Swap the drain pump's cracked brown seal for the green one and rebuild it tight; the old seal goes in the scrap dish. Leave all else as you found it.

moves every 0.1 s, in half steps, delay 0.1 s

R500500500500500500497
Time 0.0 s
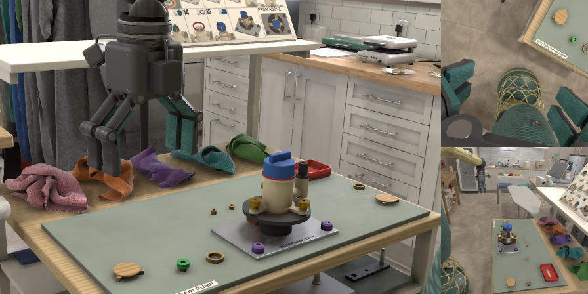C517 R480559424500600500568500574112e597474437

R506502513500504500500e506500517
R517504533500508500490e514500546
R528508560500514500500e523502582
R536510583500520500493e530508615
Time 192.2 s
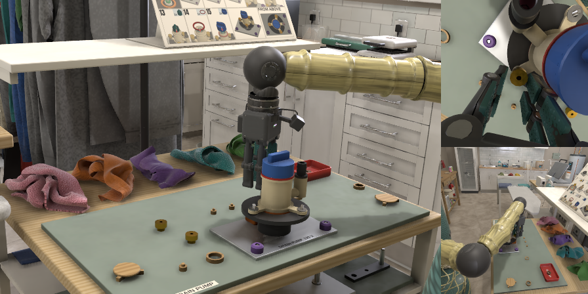C517 R525606540500600500458500409031e644559554

R507498509499594502500
R512498509500606500500e516486493
R513498505501606498500e516486493
R516498504500604500500e516488493
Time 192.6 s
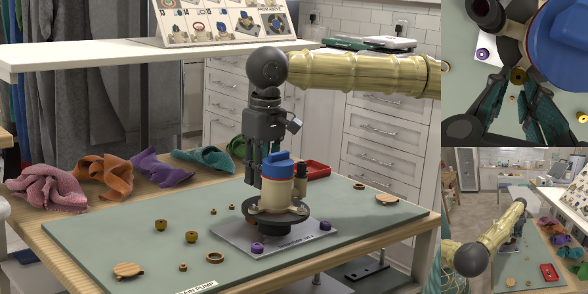C517 R527606542500600500411500455022e647556553

R515498500500604500504e516482491
R516498498501604498500e516482491
R515498495501604498500e516486493
R513498494500584500500
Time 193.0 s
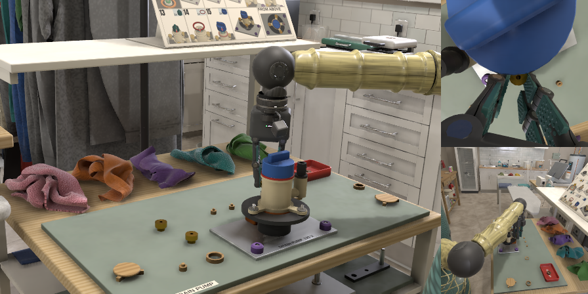C517 R530606542500600500405500531022e651553551

R506498496500544500500
hold
hold
hold
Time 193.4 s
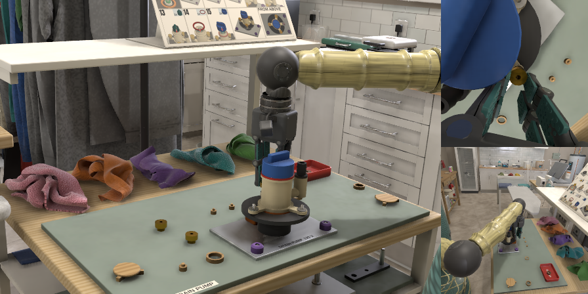C517 R531606541500600500418499557022e651552551

hold
R501496498
hold
R502496501
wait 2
R495496502500456500515
R490496505500414500509e486514507
R486498503501396498500e481518510
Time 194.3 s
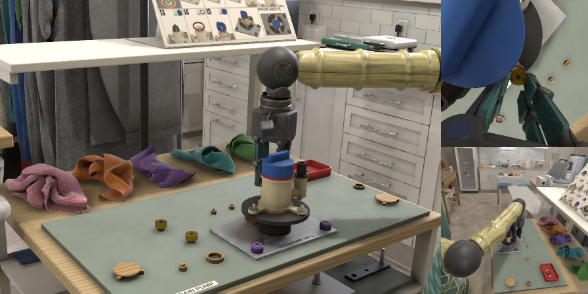C517 R531605542499600500407499537033e650554551

R483500500501396498500e482516508
R483500495500396500500e482516508
R483500493500396500500e484514507
R487500490500394500500e484512507
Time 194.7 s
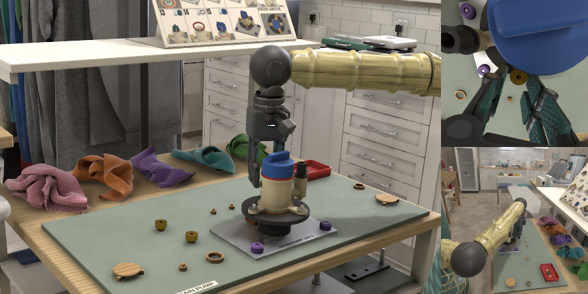C517 R527605542500600500408500462031e646557553

R488500487500392500500e486516508
R490498487500410500500
R493500491500440500484
R498500499500498500500
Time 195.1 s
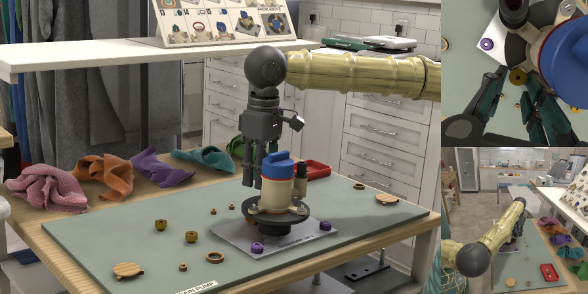C517 R525605540500600500454500411031e644559554

R505500509500564500500e510494497
R509498510500600500500e515490495
R511498511500606500500e516486493
R512498507500604500500e516488493
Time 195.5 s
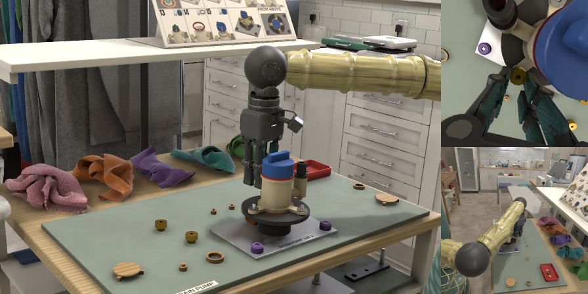C517 R526605541500600500419500441022e646557553

R513498505500604500504e517488494
R514498501500604500500e518484492
R514498497500604500500e516484491
R512498496500592500500e514488492
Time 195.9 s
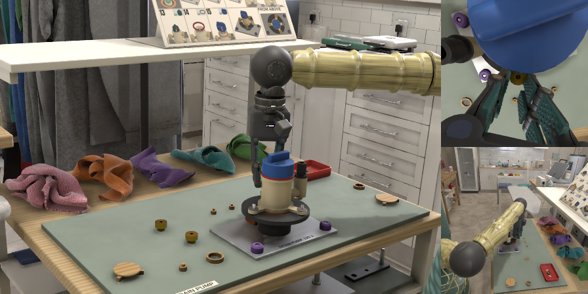C517 R529606542500600500401500515022e650554551

R509498495500568500500e509490495
R501498496500522500515
R493498502500458500509
R488500504500414500500e486514507
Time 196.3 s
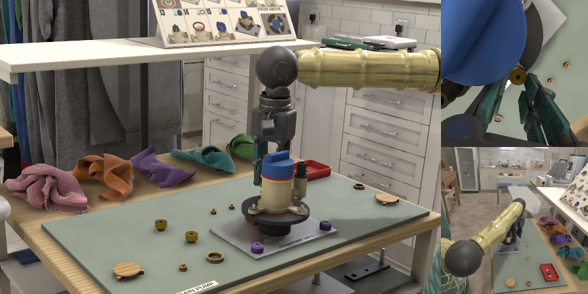C517 R531605541500600500411500546037e650553551

R487500501500398500500e484518509
R486502499500396500500e484516509
R483500495500396500500e482514508
R484500492500396500500e482516508
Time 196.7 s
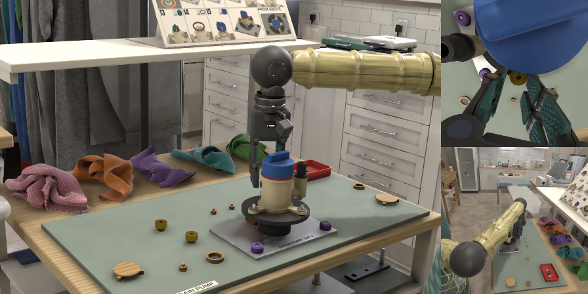C517 R528606542500600500404500473031e647556553

R487500489502396501500e484516507
R490500487502400501500e487512506
R491498490500422500500e490510505
R494498493500456500484
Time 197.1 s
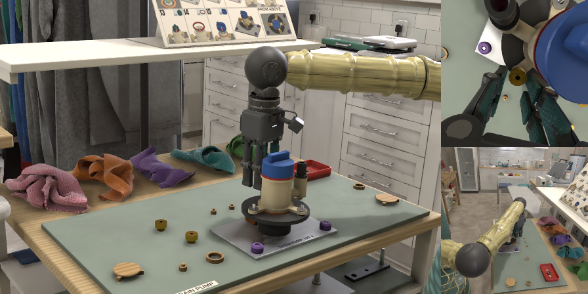C517 R525605540500600500448500415031e644559554

R501500503500518500500
R507500509500576500500
R511500511500604500500e515488495
R512500507500606500500e515492495
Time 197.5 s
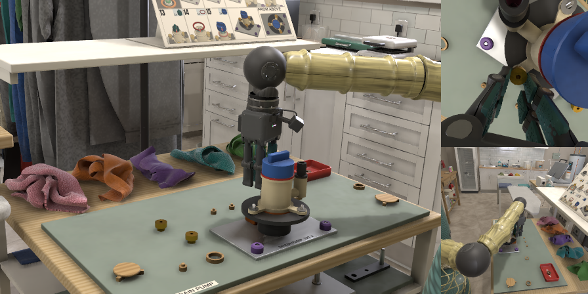C517 R526606541500600500429500430022e645557553

R513500505500606500500e517488494
R514500501500604500504e518486492
R515498500500604500500e518486492
R514498497500602500500e516488493
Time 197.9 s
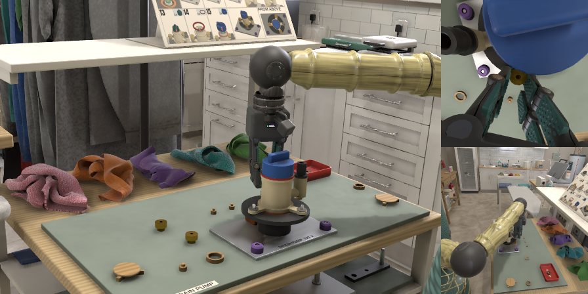C517 R529606542500600500400500502022e649555552

R513498494500584500500
R509498495500558500514
R501498498500504500509
R492498503500440500500e491510505
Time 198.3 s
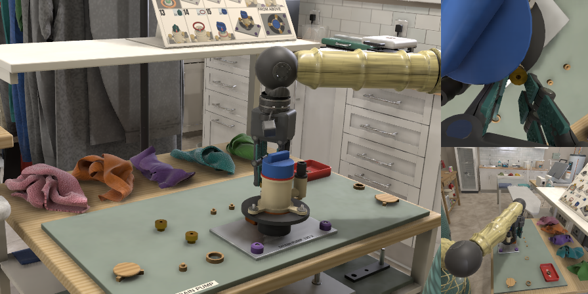C517 R531605541500600500414500552037e651552551

R485500505500404500500
R482500502500396500500e484516509
R484500498500396500500e481520510
R484500496500396500500e482516508
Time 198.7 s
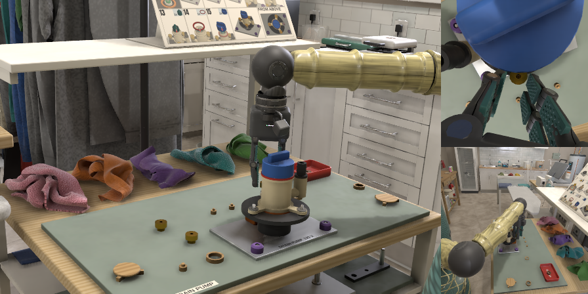C517 R528605542500600500401500486031e648556553

R486500492500396500500e483512506
R485500488500394500500e483512506
R489500485502392501500e484516507
R494500489502420501500
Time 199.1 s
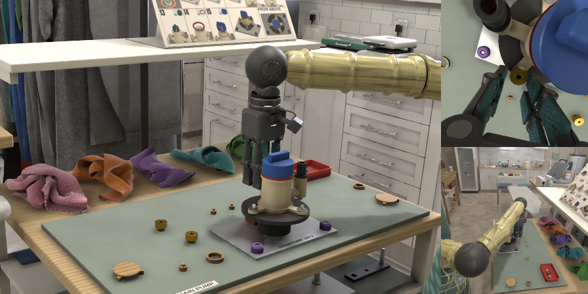C517 R525605540500600500440500420031e644559554

R498500495500464500500
R499498497
hold
R501498498500500500484
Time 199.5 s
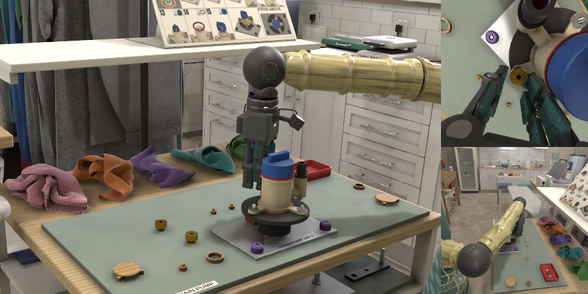C517 R525606539500600500464500407031e644559554

R501500503500528500500
R503500508500572500500e508492497
R508500512500600500500
R511500511500606500500e515490495
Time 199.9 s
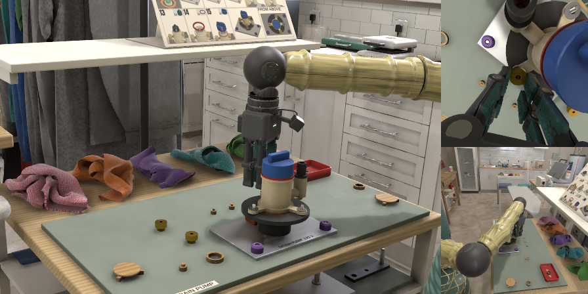C517 R526606541500600500434500425022e645558553

R512500507500604500500e516486493
R514500503500604500504e516486493
R514500501500604500500e516488493
R514500497500604500500e516484491
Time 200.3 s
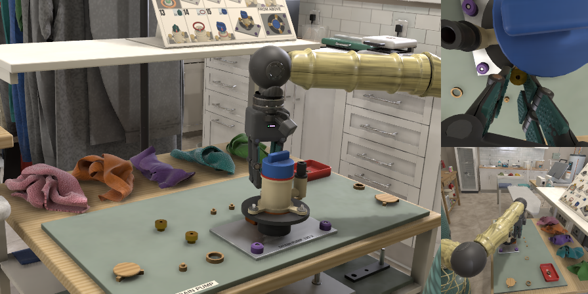C517 R528606542500600500400500493022e649555552

R513500494500596500500e514486492
R509500495500570500500e509490495
R503500497500528500514
R494500500500464500509
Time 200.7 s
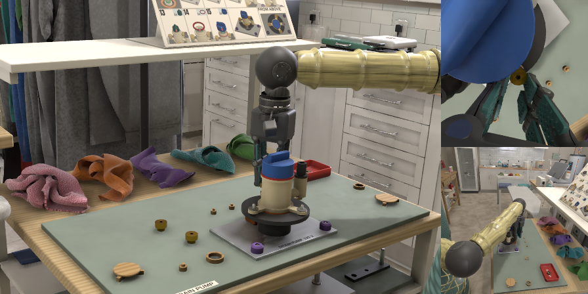C517 R531606541500600500414500551026e651553551

R486498503501416498500e484512507
R484498502501398498500e481518510
R486500499500396500500e484516509
R484500496500396500500e484514507
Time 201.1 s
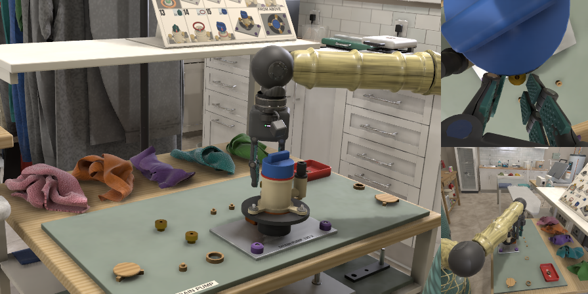C517 R528606542500600500400500493031e648556553

R485500494500396500500e484514507
R486500492500396500500e484514507
R489500489500398500500e486516508
R492500488500420500500
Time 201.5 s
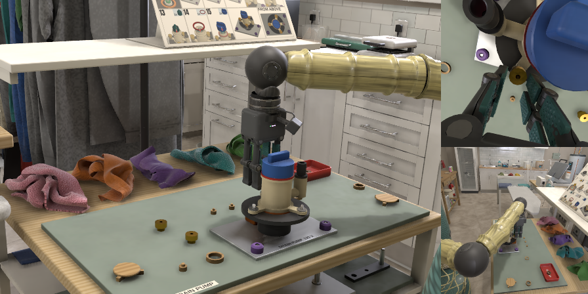C517 R526606541500600500434500425031e644559554

R495500491500450500484
R502498501500512500500
R508498507500574500500e512492496
R511498511500602500500e515490495
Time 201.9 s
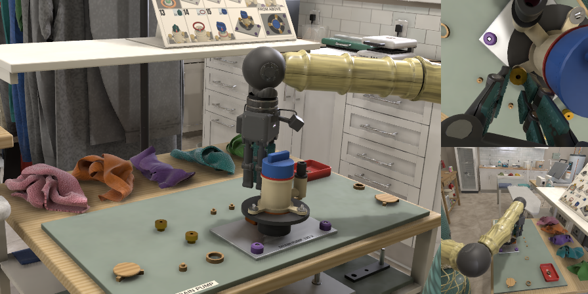C517 R525606540500600500445500416022e644558554

R514498508500606500500e516488493
R515498506500606500500e518484492
R516498502500606500504e518484492
R515498500500604500500e518484492
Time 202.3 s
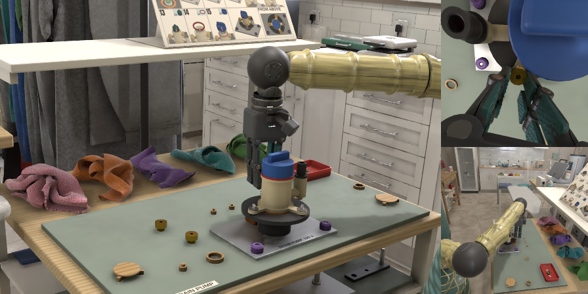C517 R528606542500600500402500480022e648555552

R517498496500604500500e516486491
R513498494500588500500e514488492
R509498495500562500514e509490495
R501498496500508500509e500498500
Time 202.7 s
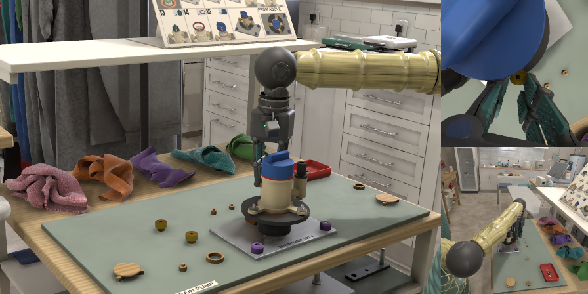C517 R531606542500600500412500547026e651553551

R491500501500446500500e491510505
R486502503500408500500e484516509
R484500502500396500500e482516508
R486500499500394500500e482514508
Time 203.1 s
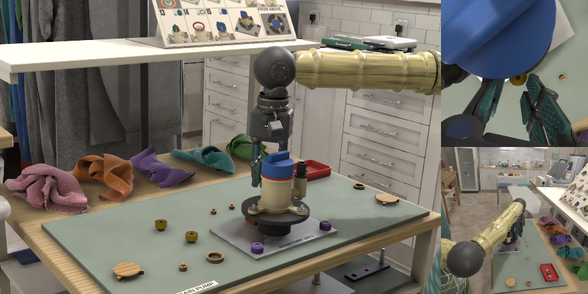C517 R529606542500600500400500508031e649555552

R484500496500396500500e482516508
R483500493500396500500e480514507
R487500490500396500500e483512506
R490498487500402500500e487512506
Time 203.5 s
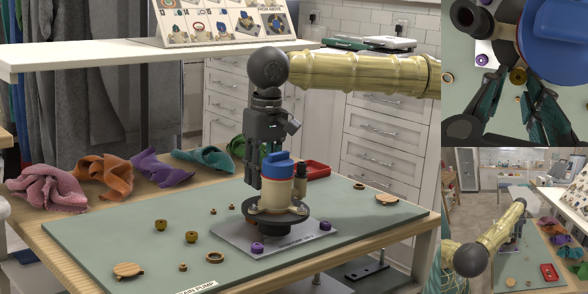C517 R526606541500600500424500435031e645558554

R494498489502426501500
R498500495500468500484
R503500503500532500500
R507500509500584500500e510490495
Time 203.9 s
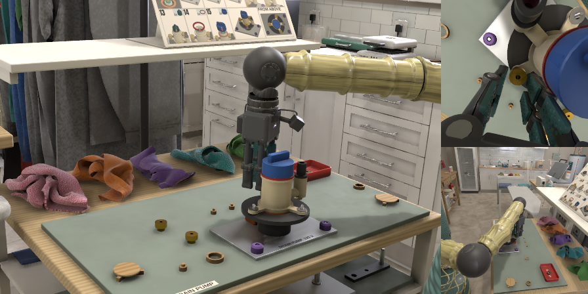C517 R525606540500600500455500411023e644559554

R511500511500604500500e515490495
R514498508500606500500e517488494
R516498504500606500500e518486492
R516498502500606500504e518486492
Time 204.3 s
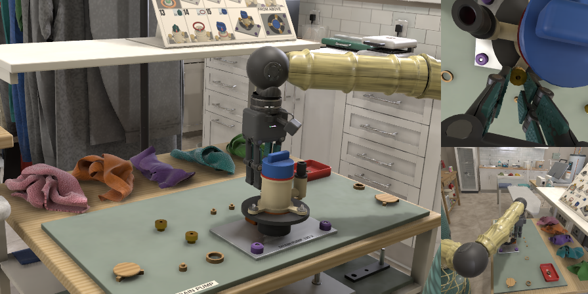C517 R527606542500600500406500467022e648556553

R516498498500604500500e516484491
R517498496500604500500e516484491
R515498495500594500500e514488493
R509498495501556498500
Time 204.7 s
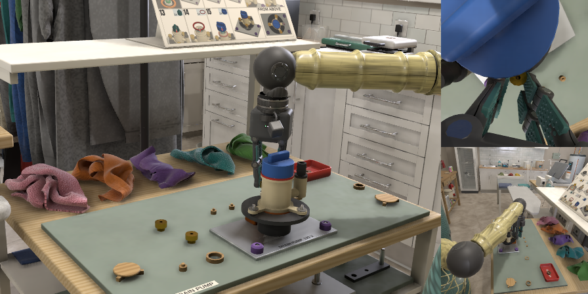C517 R531606542499600500410499543022e651553551

hold
hold
R500498500500492500515
R495498502500456500509
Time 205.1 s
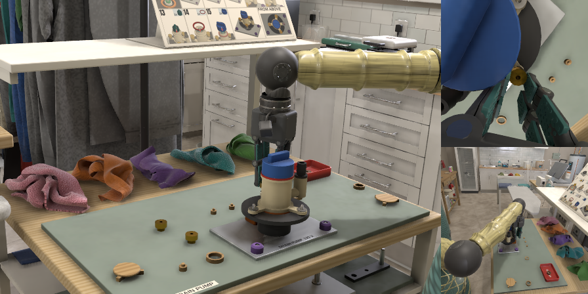C517 R531606541500600500417500556022e651553551

R488498504500418500500e486514508
R484500502500398500500e481518510
R483500500500394500500e482514508
R484498496500396500500e482514508
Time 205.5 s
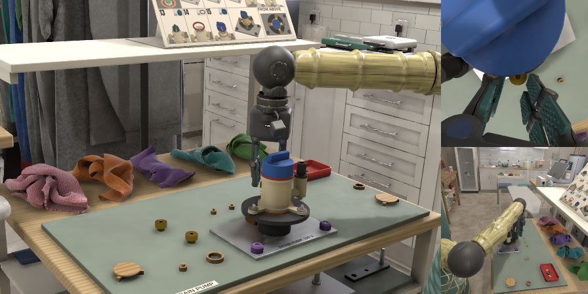C517 R529606542500600500400500499031e648555552

R483500493500396500500e482516508
R486500492500396500500e483514506
R489500489500396500500e484516507
R492500488502412501500
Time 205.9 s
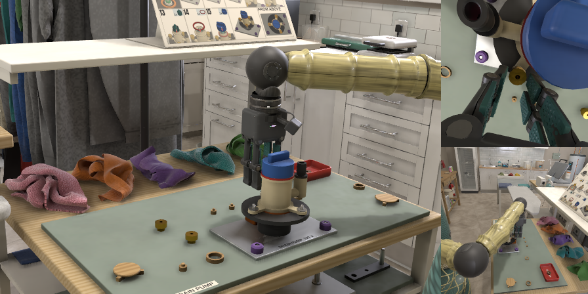C517 R526606541500600500430500429031e644559554

R493500491500438500484
R499500497500494500500
R504500506500558500500e508494497
R511500511500596500500
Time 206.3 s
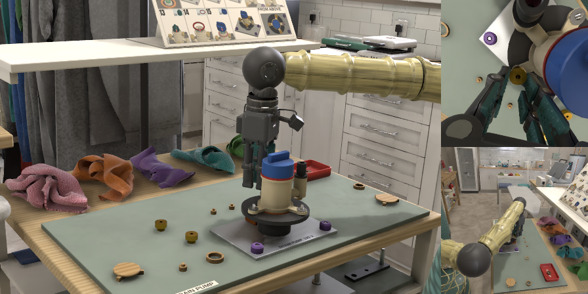C517 R525606540500600500450500414023e644558554

R513500510500606500500e517492496
R515500506500608500500e517492496
R516500504500606500504e517488494
R515500500500604500500e518484492
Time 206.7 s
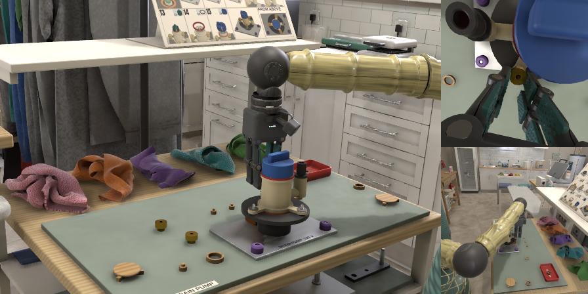C517 R528606542500600500403500474022e648556553

R516498498500604500500e518484492
R515498495500594500500e514486492
R510498495500572500500e511490494
R503498497498528499514
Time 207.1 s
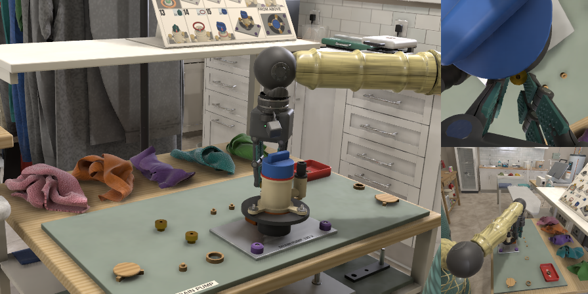C517 R531606542500600500410500544022e651553551

R496500500500464500509
R488500504500416500500
R484500502500398500500e482514508
R484500498500396500500e481520510
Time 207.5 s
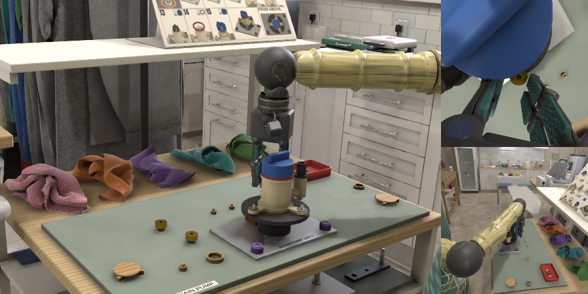C517 R529606542500600500401500513031e649555552

R484500496500394500500e481520510
R485500494500396500500e486514508
R487500490502398501500e484514507
R489500489502398501500e487514506
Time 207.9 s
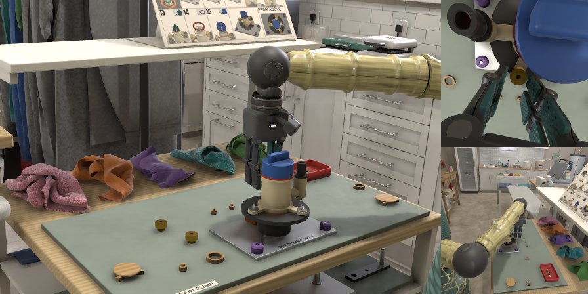C517 R526606541500600500420500440031e645558554

R493500491500418500500e490510505
R495498491500450500484e492508503
R500498500500512500500
R505500509500574500500
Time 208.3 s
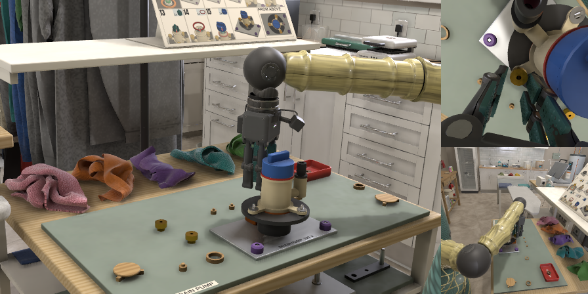C517 R525606539500600500458500409025e644559554

R510500513500604500500e513486494
R513500510500608500500e515490495
R514500508500604500500e517488494
R515500506500604500504e518486492
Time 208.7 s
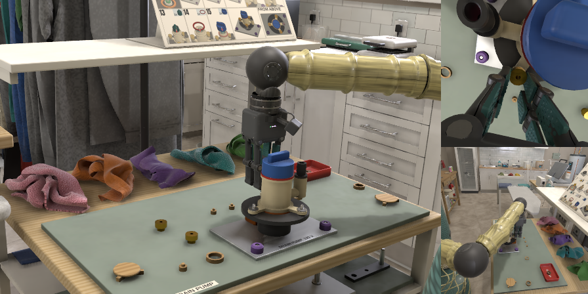C517 R527606542500600500408500461022e647557553

R516500502500604500500e518486492
R515500500500604500500e516486491
R513500499500590500500e514486493
R510500497500564500514e509490495
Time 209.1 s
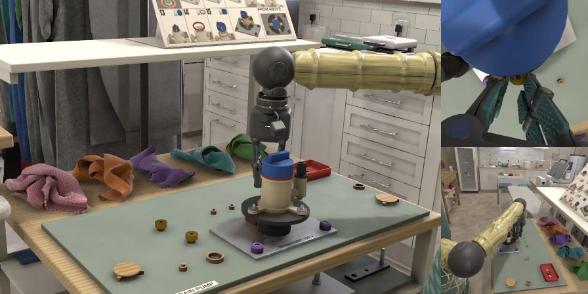C517 R530606542500600500406500535022e651554551

R502500501500510500509e500500500
R492500503500446500500e490508505
R484498502501406498500
R483498500501396498500e480512507
